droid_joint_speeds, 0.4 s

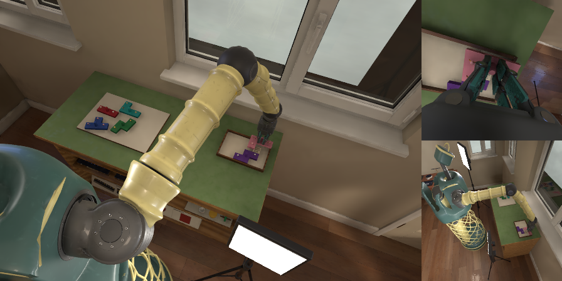R joints 108 23 -19 76 20 -32 -30, 750 -637 78, 1 -2 -100, -25 -97 2, 14. Torso joints 832. Base. Camera -85 -411 1200, 57 3 -82, 13 -99 6

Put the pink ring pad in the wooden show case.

[-0.01, 0.00, 0.01, -0.01, 0.00, -0.02, 0.01, 1.00, 0.000, 0.000, 0.000, 0.000]
